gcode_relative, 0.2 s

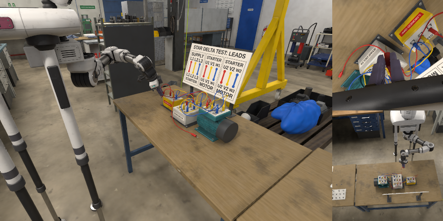R 640 -85 182, 47 3 -88, 49 82 29, 11. Base. Camera 96 -963 610, 49 74 -47, 83 -55 -1

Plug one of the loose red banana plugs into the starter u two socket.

G91 G1 X3.7 Y-19.8 Z4.3 A-9.1 B-4.4 C7.8 S0.0
